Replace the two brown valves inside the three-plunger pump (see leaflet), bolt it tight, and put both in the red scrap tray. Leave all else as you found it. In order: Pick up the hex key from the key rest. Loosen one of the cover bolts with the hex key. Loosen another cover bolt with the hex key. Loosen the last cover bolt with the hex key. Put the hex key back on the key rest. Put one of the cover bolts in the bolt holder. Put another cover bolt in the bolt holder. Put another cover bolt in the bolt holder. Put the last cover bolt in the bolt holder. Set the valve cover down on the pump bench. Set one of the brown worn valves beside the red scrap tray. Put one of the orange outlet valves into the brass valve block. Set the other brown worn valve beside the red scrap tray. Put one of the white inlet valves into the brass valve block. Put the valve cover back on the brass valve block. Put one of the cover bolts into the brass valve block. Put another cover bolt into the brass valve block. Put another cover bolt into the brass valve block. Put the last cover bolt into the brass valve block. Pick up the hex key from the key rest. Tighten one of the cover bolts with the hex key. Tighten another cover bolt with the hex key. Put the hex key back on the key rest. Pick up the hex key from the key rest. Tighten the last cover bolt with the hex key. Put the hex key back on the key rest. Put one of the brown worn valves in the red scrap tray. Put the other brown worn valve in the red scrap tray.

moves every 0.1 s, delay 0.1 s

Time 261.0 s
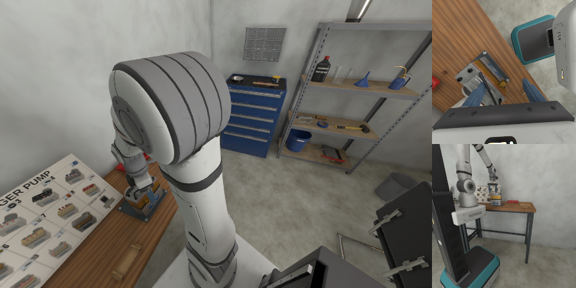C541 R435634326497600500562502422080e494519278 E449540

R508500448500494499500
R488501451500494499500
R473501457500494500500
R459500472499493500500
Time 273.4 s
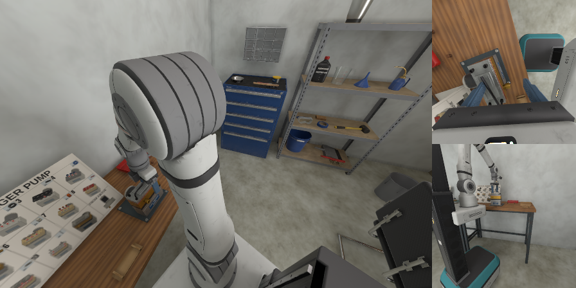C541 R429632336495600500583504444083e488520285 E449540

hold
hold
hold
R515500493500511498500
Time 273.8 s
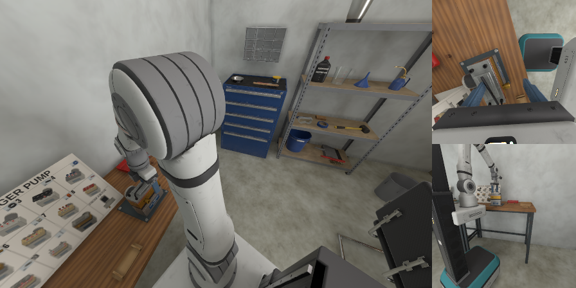C541 R429632336496600499583503444083e487520285 E449540

R518500488500518498500
R520500485499523497500
R519500484498521497500
R517500487498515497500
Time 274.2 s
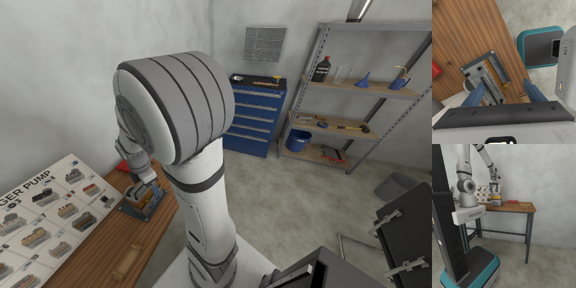C541 R431632332495600501568505427085e491519282 E449540

hold
hold
hold
hold
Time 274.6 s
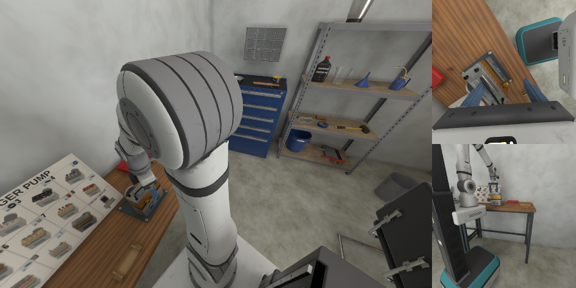C541 R432632332494600502565506425085e492519281 E449540

hold
hold
R509503498497497495500
R501504504497489495500
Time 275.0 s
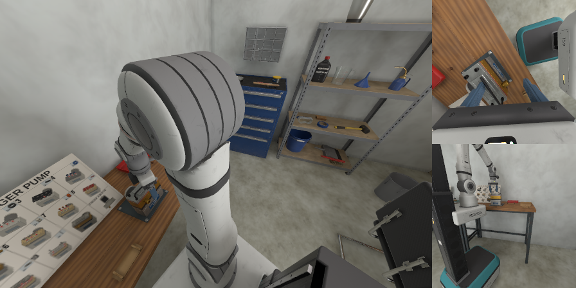C541 R432632332494600502566506425084e492519281 E449540

R491505507497483496500
R481505507496479499500
R475503497494479503500
R476503484492482505500
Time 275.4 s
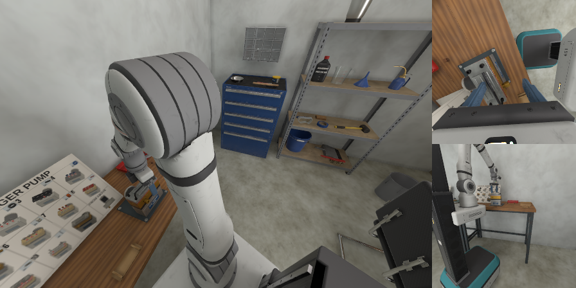C541 R424633334496600495584501446080e483521288 E449540

R480503477492486505500
R484502480493489504500
R491501489495493503500
hold
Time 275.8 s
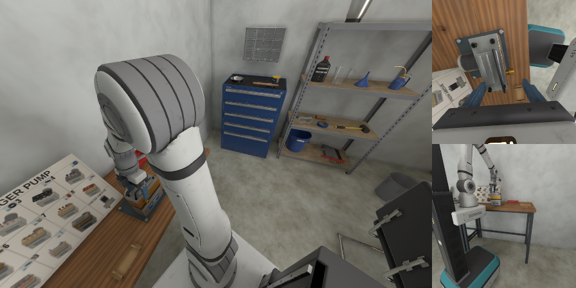C541 R418634327493599486592501460080e479521289 E449540

R500500499
hold
hold
R500500500501497502460
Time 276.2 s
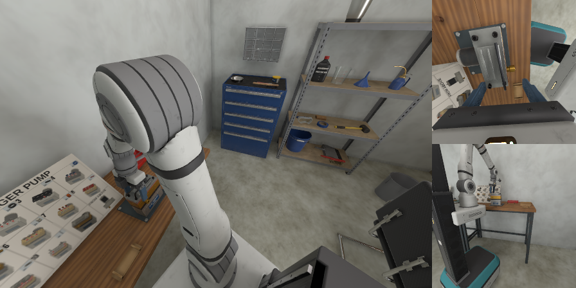C541 R417634327492598484592502461080e479521289 E449540

R501500500501493504460
R501499500501493504460
R500499500500495503460
R500500500500497501460
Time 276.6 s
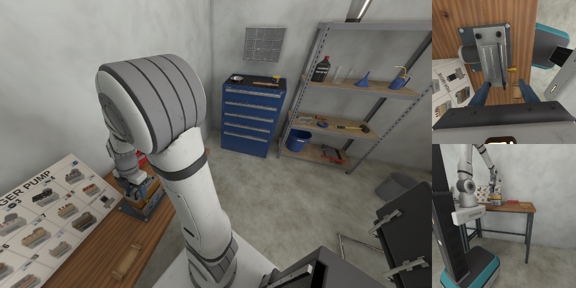C541 R417634327488598485595506469056e481521289 E449540

R500500500500499500460
R500500500500500500460
R500500500500500500460
hold
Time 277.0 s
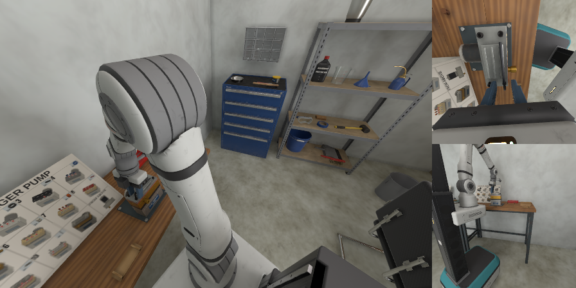C541 R417634327488598484595506470022e481521289 E449540

hold
hold
hold
hold
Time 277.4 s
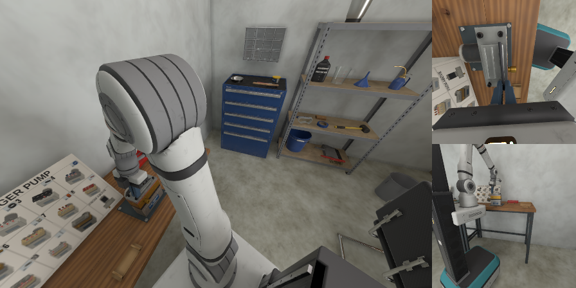C541 R417634327489598484595506470004e481521289 E449540

hold
R499499500506500496500
R499497499511500493500
R498491499512500493500
R499486500507501495500
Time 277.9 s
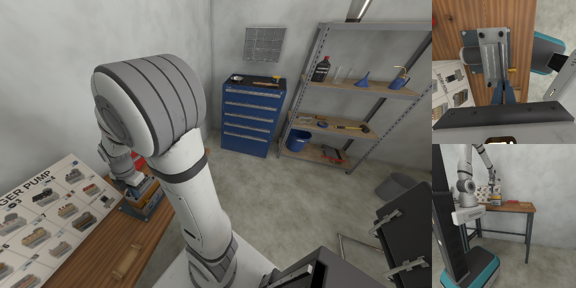C541 R417633326496600496596503471004e481521286 E449540

R500485503503505497500
R501487508501510499500
R502491514500521500500
R502496519500531500500
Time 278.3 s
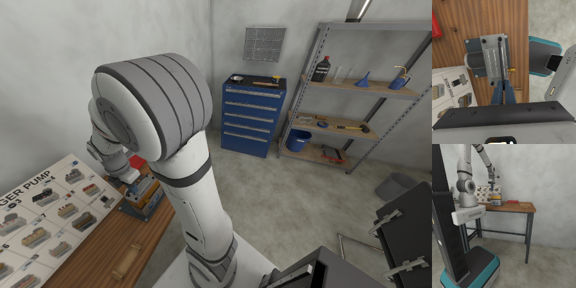C541 R417628330498600499587501451004e483520286 E449540

R502500525500541500500
R503502529500547500500
R503501530500551500500
R502499529501552499500
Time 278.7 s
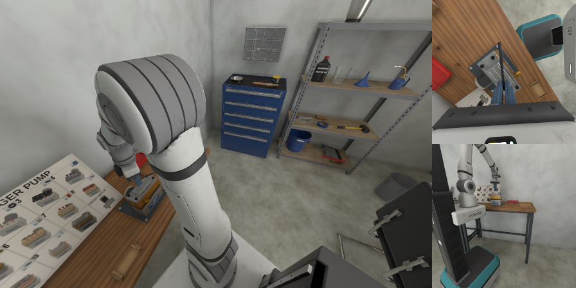C541 R419628340497600499548501412004e480521290 E449540

R502499528501551499500
R503499527501548500500
R502500523500539500500
R500500517500528500500
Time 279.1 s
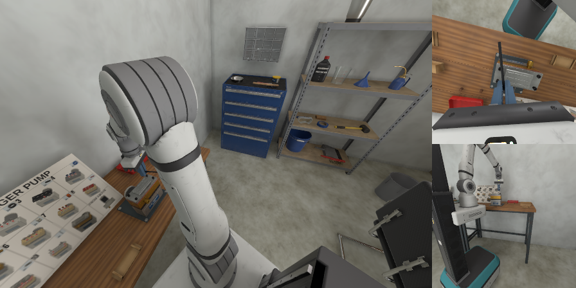C541 R420628351498600501484501401004e477523295 E449540

R499501509500515500500
hold
hold
hold
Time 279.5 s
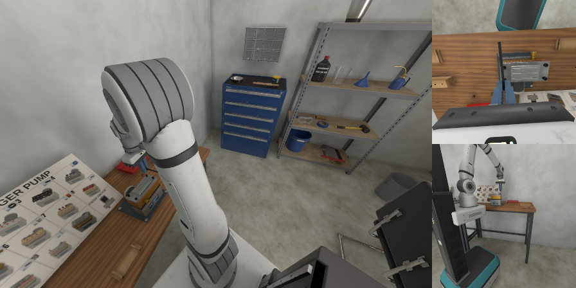C541 R420628353499600501471501404004e476523297 E449540

hold
R499504499500496498500
R499508499499492497500
R498510499499493497500
R499508500
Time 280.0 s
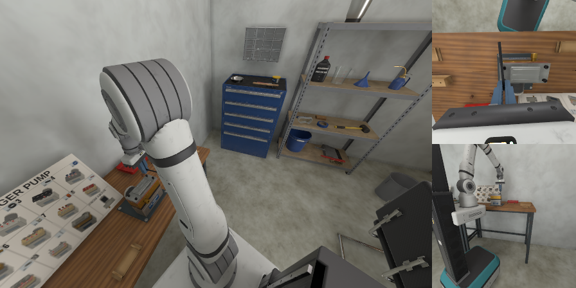C541 R419630353501600501478501403004e474524298 E449540

R500505500
R501504500
R500504501
R500504500
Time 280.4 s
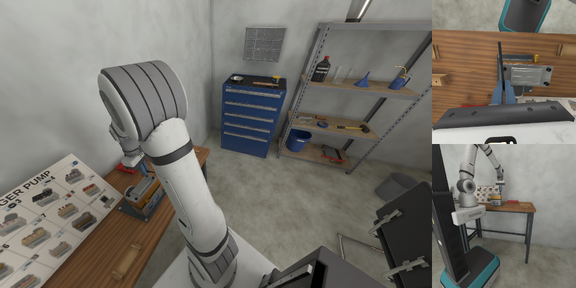C541 R419632353502600501479501402004e473524299 E449540

hold
hold
R499501500500500500540
R499501500500500500540
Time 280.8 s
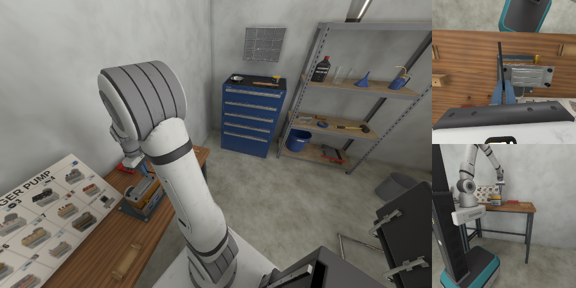C541 R419633353502600501479501402004e473525299 E449540

R499501500500500500540
R500500500500500500540
R501500500500500500540
R500500500500500500540
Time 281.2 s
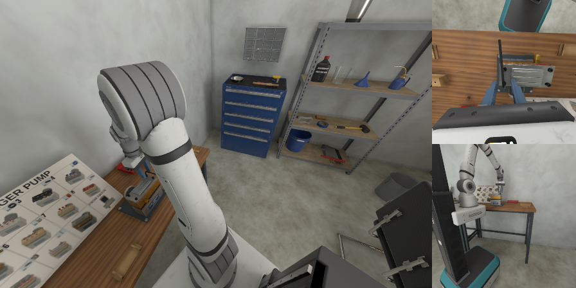C541 R419633353502600501479501402044e472525299 E449540

R500500500500500500540
R500499500500500500532
hold
hold
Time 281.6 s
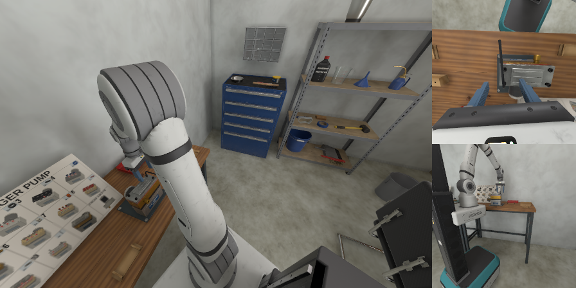C541 R419633353502600501479501402079e472525299 E449540

hold
hold
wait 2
R508501493500500501500
R517501485
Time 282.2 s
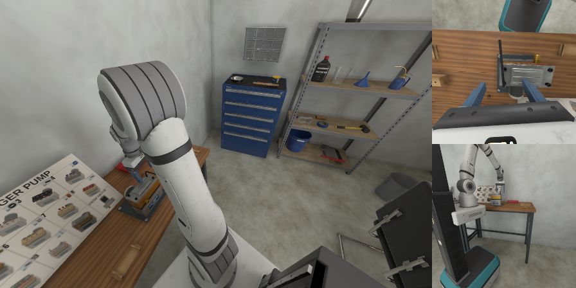C541 R420633352502600501479501402080e473524298 E449540

R526500478501500502500
R528500476501500502500
R524500479500500502500
R516500483500500501500
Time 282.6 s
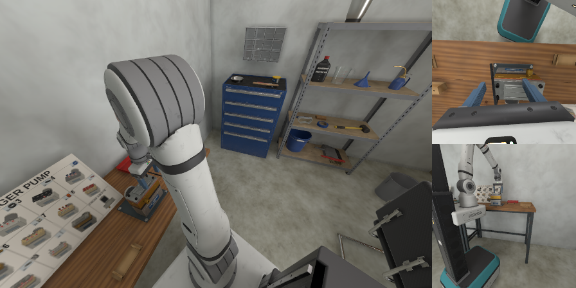C541 R430634343499600502479501402080e482521290 E449540

R506500483
R499500479500499500500
R491500474500498500500
R484500471500497500500
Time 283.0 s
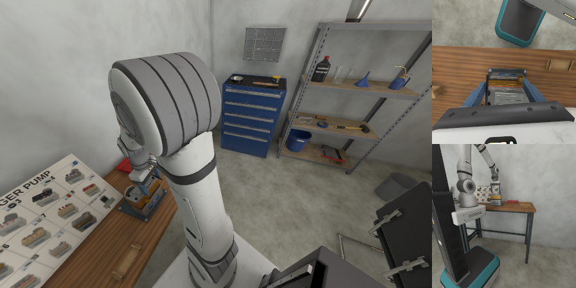C541 R431634335498600502480502402080e486520286 E449540

R471501472499496500500
R460502476499496500500
R450502491499495500500
R448501507500494500500
